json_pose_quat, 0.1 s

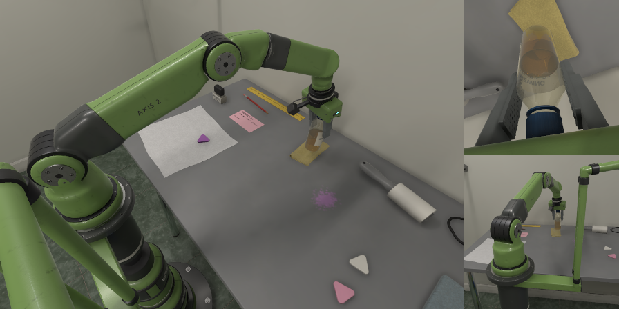R 621 -141 109, 27 -6 -96, 21 98 0, 46. Camera 51 -417 588, 44 54 -71, 78 -63 0
{"arm": {"position": [0.621, -0.141, 0.109], "rotation": [0.141, 0.103, 0.984, -0.015], "gripper": 0.046}}

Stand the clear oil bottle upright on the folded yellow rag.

{"arm": {"position": [0.641, -0.130, 0.099], "rotation": [0.145, 0.097, 0.985, -0.017], "gripper": 0.037}}
